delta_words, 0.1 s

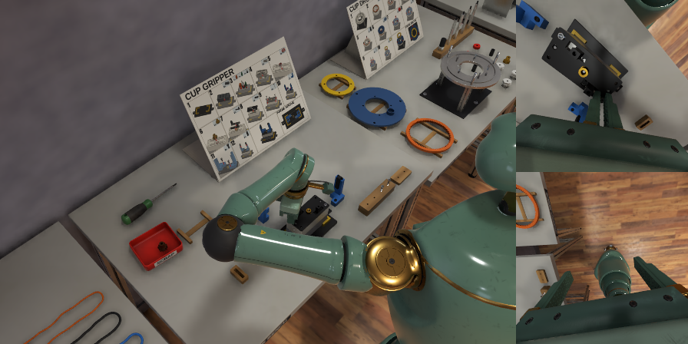R 756 952 880, 0 100 0, 82 0 -57, 110. L 89 1086 759, 0 100 0, -28 0 -96, 8. Base. Camera 1184, 0 76 65, 100 0 0

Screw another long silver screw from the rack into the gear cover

R right 0 L left 2 away 1 cw 26 close 8 B500500500
